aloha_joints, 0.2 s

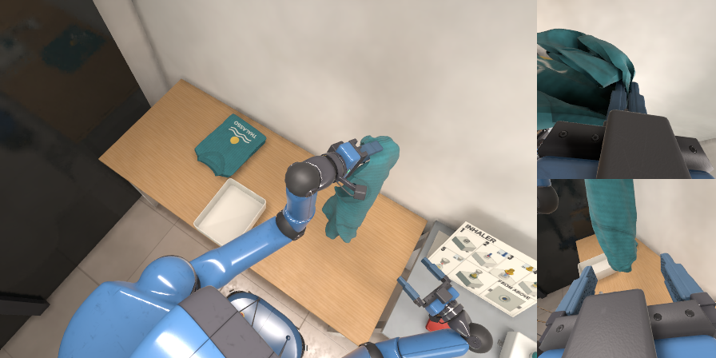R joints 39 31 103 95 -109 -46, 528 -312 1375, 36 92 -17, 93 -37 0, 94. L joints -23 75 110 2 -110 90, 616 -17 1715, 88 -41 -26, 23 -11 97, 7. Torso joints 845. Base. Camera 149 -31 2388, 34 24 -91, 57 -82 0
[-0.395, 1.315, 1.917, 0.042, -1.920, 1.572, 0.07, 0.687, 0.548, 1.798, 1.662, -1.911, -0.810, 1.00, 0.845, 0.000, 0.000, 0.000]

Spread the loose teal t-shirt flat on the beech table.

[-0.397, 1.316, 1.914, 0.040, -1.917, 1.574, 0.06, 0.687, 0.548, 1.798, 1.662, -1.911, -0.809, 1.00, 0.845, 0.000, 0.000, 0.000]
